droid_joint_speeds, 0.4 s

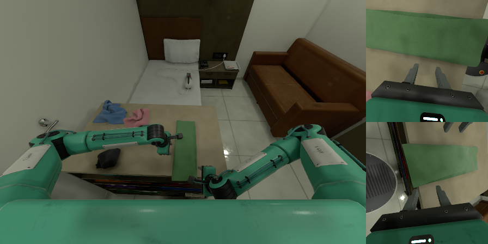R joints 63 34 -122 140 5 -84 31, 323 -87 869, 50 22 -83, 86 -5 51, 48. L joints 57 37 -87 119 50 -76 -11, 461 76 875, 18 -19 -97, -98 5 -20, 46. Torso joints 719. Base. Head 0 50. Camera 132 0 1506, 64 0 -77, 0 -100 0

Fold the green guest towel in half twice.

[-0.17, -0.15, -0.11, -0.08, -0.37, -0.22, 0.05, 0.58, -0.36, 0.02, -0.27, 0.45, -1.18, -0.10, 0.48, 0.58, 0.000, 0.000, 0.000, 0.000, 0.00, 0.00]
